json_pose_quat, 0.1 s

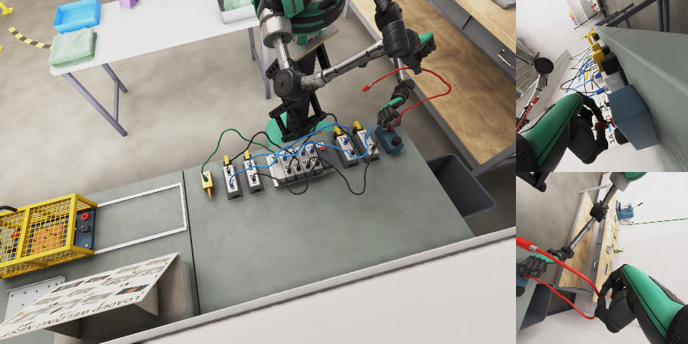R 525 -83 424, 57 36 -74, -53 85 1, 0, tips 17 38 108, 19 53 109, 7 46 62, -10 43 56, -22 42 51. L 537 -31 86, 79 -59 -15, 58 80 -13, 2, tips 14 -34 106, 19 -57 109, 7 -45 62, -11 -43 56, -22 -41 51. Base. Camera 705 -821 992, -40 23 -89, 65 75 -9
{"right": {"position": [0.525, -0.083, 0.424], "rotation": [0.349, -0.254, 0.896, 0.103], "gripper": 0.000, "thumb": [0.017, 0.038, 0.108], "index": [0.019, 0.053, 0.109], "middle": [0.007, 0.046, 0.062], "ring": [-0.010, 0.043, 0.056], "little": [-0.022, 0.042, 0.051]}, "left": {"position": [0.537, -0.031, 0.086], "rotation": [0.603, 0.191, 0.734, -0.247], "gripper": 0.002, "thumb": [0.014, -0.034, 0.106], "index": [0.019, -0.057, 0.109], "middle": [0.007, -0.045, 0.062], "ring": [-0.011, -0.043, 0.056], "little": [-0.022, -0.041, 0.051]}, "base": [0.000, 0.000, 0.000]}

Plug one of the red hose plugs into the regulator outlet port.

{"right": {"thumb": [0.018, 0.048, 0.102], "index": [0.021, 0.043, 0.103], "ring": [-0.011, 0.043, 0.056], "little": [-0.021, 0.042, 0.050]}, "left": {"position": [0.536, -0.030, 0.083], "rotation": [0.602, 0.191, 0.735, -0.246], "gripper": 0.000, "thumb": [0.015, -0.049, 0.097], "index": [0.022, -0.042, 0.098], "little": [-0.021, -0.041, 0.052]}}
